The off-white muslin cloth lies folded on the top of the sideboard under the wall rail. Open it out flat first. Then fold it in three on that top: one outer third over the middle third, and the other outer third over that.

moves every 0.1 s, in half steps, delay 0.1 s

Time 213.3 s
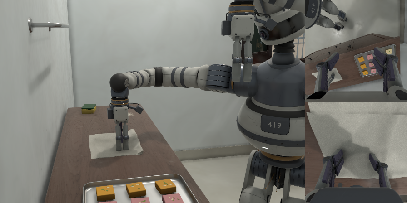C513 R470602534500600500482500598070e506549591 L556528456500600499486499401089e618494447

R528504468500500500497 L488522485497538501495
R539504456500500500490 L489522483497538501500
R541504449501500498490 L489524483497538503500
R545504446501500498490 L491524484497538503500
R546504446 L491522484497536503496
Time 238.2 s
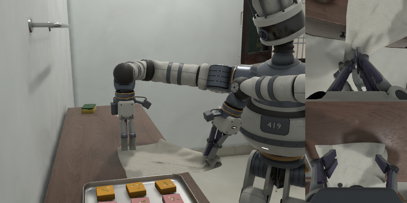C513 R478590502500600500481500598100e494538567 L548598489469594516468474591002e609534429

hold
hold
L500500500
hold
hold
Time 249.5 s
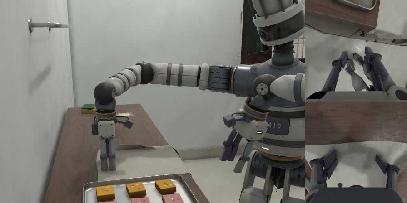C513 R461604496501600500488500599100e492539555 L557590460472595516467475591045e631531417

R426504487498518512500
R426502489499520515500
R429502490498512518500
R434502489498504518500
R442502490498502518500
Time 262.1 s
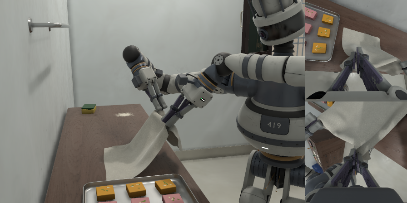C513 R508565531545577455460563567002e517559600 L515564483435575510475465590002e605524435

R553424512467494486500 L552422510e532454494
R553428512469494487500 L552426510e532460494
R551432512470494487500 L551430512e530460498
R549444511474494489500 L549442511e526468499
R547460510479494488500 L545460510
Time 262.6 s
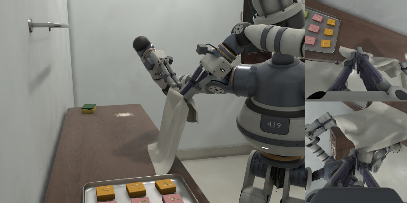C513 R522544534553555436465583543002e523564604 L530542486435575510475465590002e615511433

R541478510484494490500 L540478508
R525490507492494493500 L526490505
hold
hold
hold
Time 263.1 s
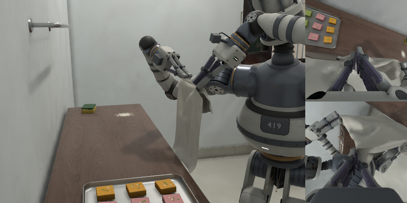C513 R529540536558546433469589534002e525566604 L536538487435575510475465590002e618509432

hold
hold
hold
hold
hold
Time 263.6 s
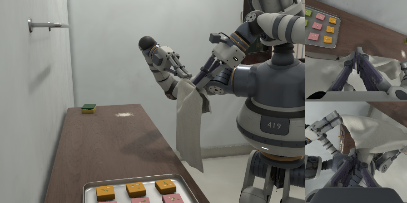C513 R529540536559546434469589534002e525566604 L536538487435575511474465590002e618509432

hold
hold
hold
hold
hold
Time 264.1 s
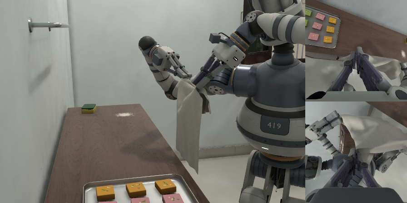C513 R529540536559546434469589534002e525566604 L536538487435575511474465590002e618509432

hold
hold
hold
hold
hold
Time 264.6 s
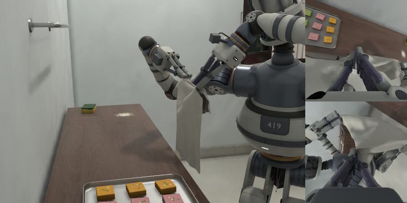C513 R529540536559546434469589534002e525566604 L536538487435575511474465590002e618509432

hold
hold
hold
R499520504509498499500 L503522499
R497542508519496500500 L503546497
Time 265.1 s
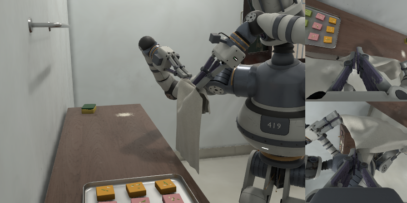C513 R529540536559547434469588535002e525566604 L536538487435575511475465590002e618509432

R494562511528494499500 L502566494e500528483
R493574513534492499500 L502578494e493538483
R490580509537492498500 L499584496e491542484
R490580505538494501500e502468511 L496584494e490542486
R487580502538496501500e501450515 L493582495e486542491
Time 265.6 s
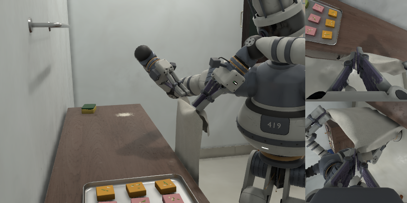C513 R527558539563561452468577555002e527565606 L536557486435575510474465590002e618516428

R486576497535496502500e491452507 L491580497e486540493
R489564496531496502500 L490566499e486534497
R491548497523498502500 L492548499e490528499
R494524498512500502500 L496526499
R498508499
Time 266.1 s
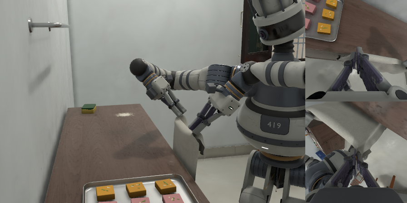C513 R525575538565570472466560572002e524556607 L534574485435576511474466590002e614526427

hold
hold
hold
hold
hold
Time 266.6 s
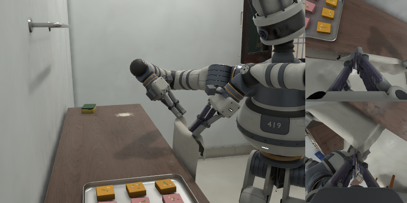C513 R525575538564571473465559573002e524555606 L534575485435575511474465590002e614527427

hold
hold
hold
hold
hold
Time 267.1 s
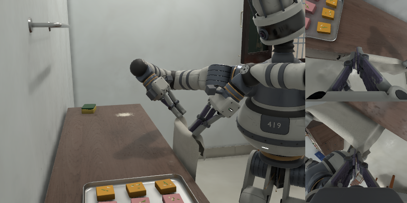C513 R525575538564571473465559573002e524555606 L534575485435575510474466590002e614527427

hold
hold
R484514497509500505500 L484514497
R468528493518502510500 L468530495
R459536490523502514500 L458540492
R457536489522504516500 L457538491
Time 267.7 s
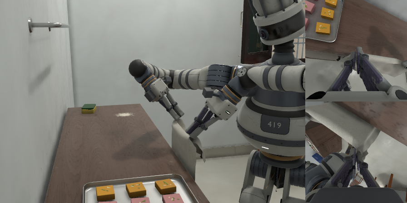C513 R522578537562575477464554576002e521554605 L531578484435576511474466590002e612529428

R455536488522504516500 L455536490e474530512
R452534487521502518500 L450534491e474532514
R449532488517502517500 L448532490
R447528488514502515500 L445528489
R443528488512502515500 L443528488
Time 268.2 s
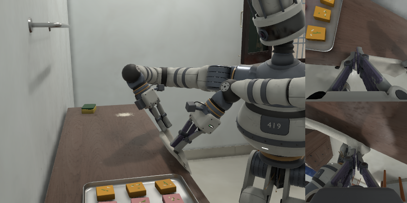C513 R508588534550586492459532586002e511549596 L517588482436576511474466590002e604536433

R441524488512502515500 L441526488
R443522488510502514500 L443522488499500504500
R445520489506500513500 L445520487498500506500e476528526
R446518490 L447516488497500508500e479530524
R446516490501500504500 L446516490499500510500
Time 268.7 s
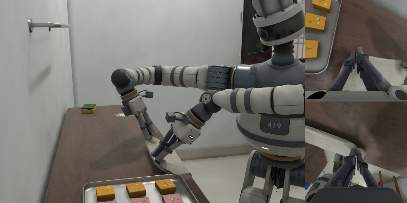C513 R494594531541591499457521588002e504546588 L502594479435575510475466591002e597543440

R446516490501500504500 L448514490498498512500
R448514490500500506500 L448514490499498510500
R452512492 L451512489497500509500
R456512493 L458512492497500508500
R474508495499500504500 L474506495
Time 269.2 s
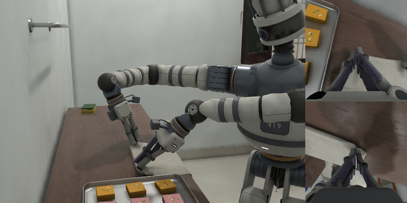C513 R482597529539592499457520588002e501545583 L490597477430571509477465591002e593547446

R490502499
hold
L500500500499500502500
hold
hold
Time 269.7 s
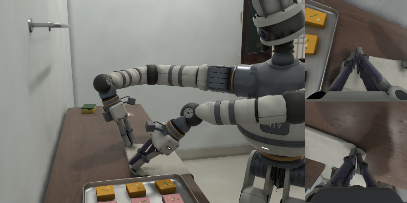C513 R478598528538593498456520588002e500545581 L487598476428569509478465591002e591548449

hold
hold
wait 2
R506504500 L510502501501500498500
R512506502 L520504503502500494500
R516508503 L525504502503500492500
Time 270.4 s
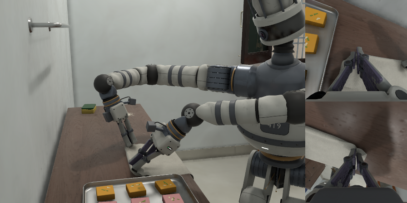C513 R479599528538593498456519588002e500545582 L489599476429570509478465591002e592548447

R514508503500500500516 L522504504501500492516
R509504503 L514502503e505502493
hold
R500500500
hold
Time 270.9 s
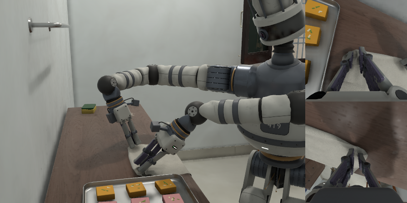C513 R481599529538593498456519588018e501545583 L492599477432572509476466591018e593548446

hold
R500500500500500500516 L500502500500500500516
R500500506 L500502494
R497500514 L502500488
R496500518 L504500482
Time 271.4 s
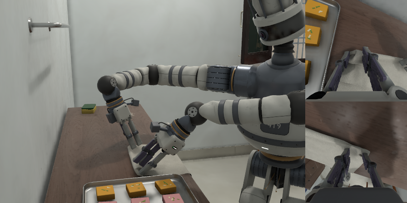C513 R481600530538593498456519588034e501545584 L492599476432572509476466591034e594548445

R496500518 L504500482
R498500512 L501500485
R499496508500500500503 L501496492500500500503
R498480506 L501478496
R499460502500502500513 L504460495500500500508
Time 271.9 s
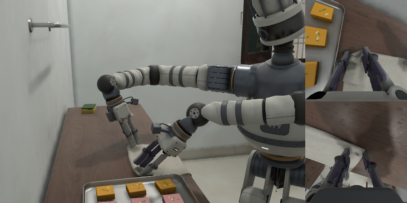C513 R481599533538593498456520588034e502546586 L493599473432572510476466591034e595547443

R506450489501504504500 L517448493
R513452475503508510523 L533446490500500500511e526470467
R520470454505514517500 L555462490e540476453
R526490437507518524520 L572482489501500498503e551480446
R529500430506520525500 L581492488e557484446
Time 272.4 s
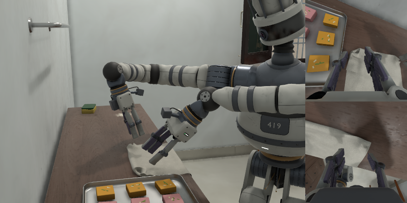C513 R483589526528596498462514592066e502545585 L501587471431572509476466591047e600540437

R530502426503520527519 L584492489501500498503
R532504428504520525500 L582494491
R530504432504520525511 L578496489
R524502445503516520500 L563498490e547496468
R517502459501512515500 L546500495
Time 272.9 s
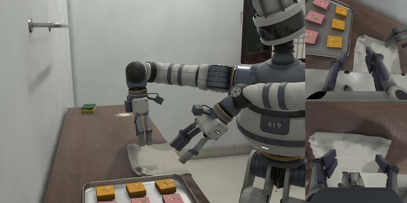C513 R491589508505600500477501597099e497541576 L522585468431572509476466591051e615535424

R508502477 L524500498
R503500492
L502502501
hold
hold
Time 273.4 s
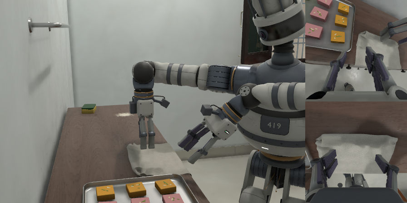C513 R493590504500600500481500598099e495540571 L527585467432572509476466591051e620535421

R500518500
R498536499
R497546501
R497544501
R498538499
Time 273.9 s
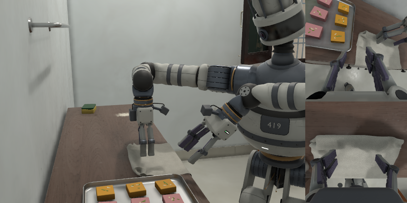C513 R492597504500600500481500598099e495541571 L527585467432572509476466591051e620535421

R500530500
R500524500
R498522499
R482514496
R466504494
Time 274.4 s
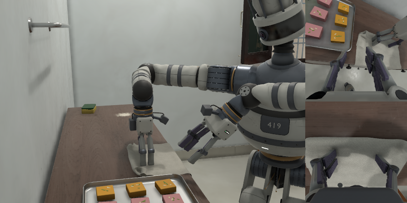C513 R492604504500600500481500598100e495543571 L527585467432572509476466591051e620535421

R454502492
R450502491
R450502491
R450502491
R448502490
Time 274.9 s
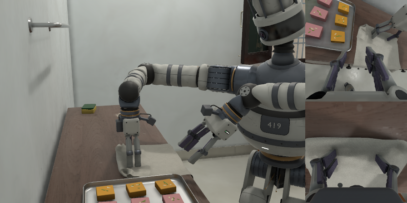C513 R479604501501600500481500598100e494542567 L527585467432572509476466591051e620535421

R450502491
R454502492
R460498492
R478480496
R497458501499500502494
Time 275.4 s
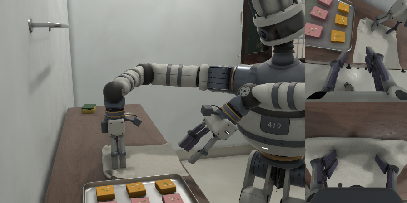C513 R469603500501600500481500598099e493541562 L527585467432573509476466591051e620535421

R523444519499500496500 L497500503499502502500
R544444539500500487484 L493502508497504503500
R560460559499498478500 L487504512493506502500
R571478570499498472489 L486504516492508504500
R575488575498498470500 L484504516492510504500
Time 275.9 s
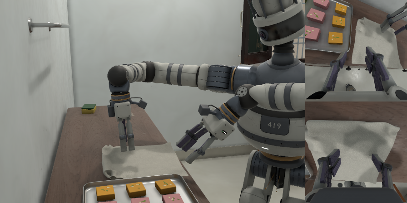C513 R481591511513599498480504598074e497541574 L524585470431571509480469593051e617535423

R576488573498498470490 L484504516490508503500
R577488576498498470500 L484504516490508503500
R577490576500498470491e539520563 L486504516492508504500e484508509
R573490570500496470500 L486504514492508504500
R567490564499496472497 L487504512492508504500
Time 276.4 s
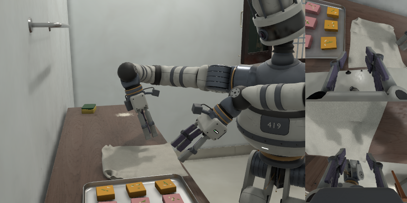C513 R498589528534594496480511597055e505547589 L521587473430570510488475596051e613535425

R550492550499498478500 L490502509495506502500
R536494536502498484500 L494502506497504501500
R521496520
R508500507502500494500 L497500501
hold
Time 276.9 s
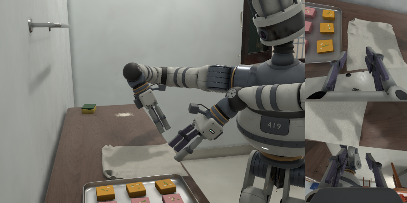C513 R508587538546589496481514597052e513550598 L519587475429570510492478597051e611536427

hold
hold
R512516489500502500493 L509516503500502500494
R522532480500502500486 L515534505500502500487
R526540475500502500500 L519542507500502500500
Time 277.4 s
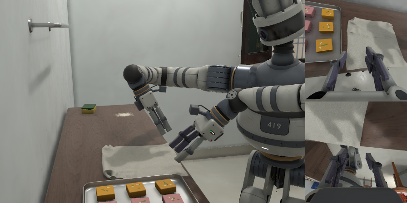C513 R510590536547588496482514597052e513550598 L520589476429570510493478597051e611536427

R523540476500504500500 L517540506500504500500e506532494
R516536484 L511536504
R509530493 L506530502
R503526499 L501528503
R500524500497500501500 L502524501
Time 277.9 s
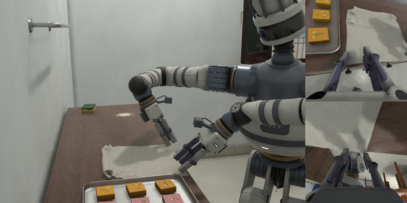C513 R514599532547588496483513598038e512549597 L523598477429570512495478597038e612543425

R500516500 L500516500502502501500
R500506500496502501490 L501504498506504502491
R500506500494498500500 L501504498508500501500
R500506500494492500490 L500506500509496499481
R499506497491484501482 L499506502514488496500
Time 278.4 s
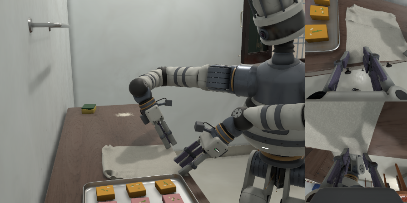C513 R514601532547588494482516597031e513549598 L523600476428568514496475597038e613545425

R498506493487478502490 L502506507519482494472
R498506489487480502490 L500506511518484496500
R496508486489484500473 L499508508514486496495
R498506489494490500500 L499506510510492497495
R498506489 L501506509e497514503
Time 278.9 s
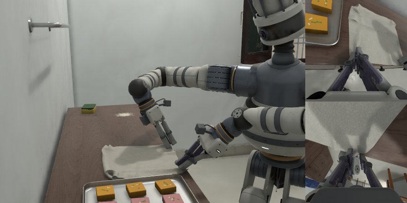C513 R514601531547588495467523591018e511549596 L523600479428568515483462591000e613550425

R498506487 L501506509
R498506487 L499506508
hold
hold
hold
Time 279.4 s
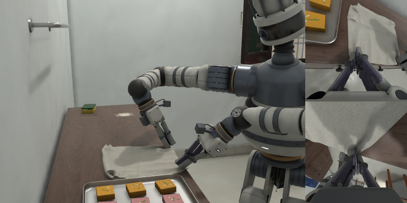C513 R514601528547588494466524591001e510549595 L523600480428568515483462591000e613551425

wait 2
L500490500498500499507
L501476498494496498528
L497466497487490495500
L496470494480486491540
L496476492479482488540
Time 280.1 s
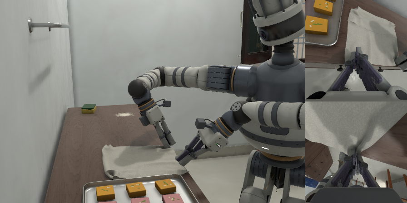C513 R514601528547588494466525591001e510549595 L523596480429570508478468592008e609544428

L497480490478482490533
L498486495486488493500
hold
hold
hold
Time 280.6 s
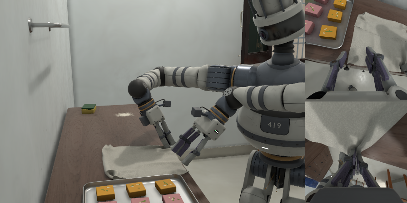C513 R514601528547588494466525591001e510549595 L523592478434575492467481592052e604538432

hold
hold
hold
L498502499
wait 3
L496514511500498500489e490516509
L493528521500494500488e481526519
L491532518
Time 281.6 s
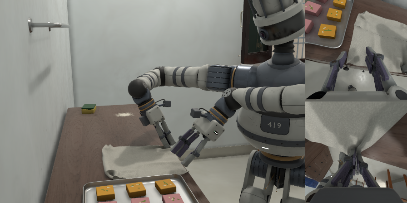C513 R514601528547588494466525591001e510549595 L522595480434575491465481592052e602541434

L497528509
L499526504
L499526502
L500516500502500501500
L501506498504502501490
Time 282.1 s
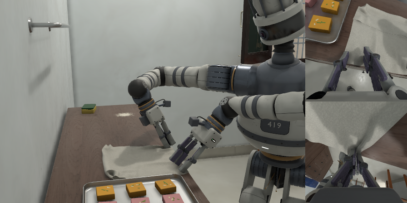C513 R514601528547588494466525591001e510549595 L522600482434574490465481591039e601544436

L500506500506500502500
L500506500508494501490
L499506502513486500500
L499506504516482502490e497524501
L497506508516482502500
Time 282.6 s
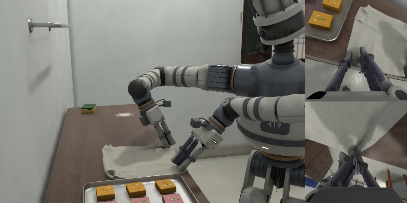C513 R514601528547588494466525591001e510549595 L522600482433574492460473588017e602545435

L497508508515484501494
L496506511508490501495
L497506509
L497506509501498498500
L497506508501500498495
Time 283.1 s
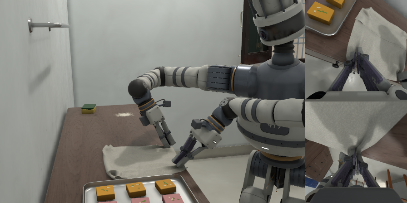C513 R514601528547588494466525591001e510549595 L521601484432573492452465581002e601549436

L498506506
hold
hold
hold
hold
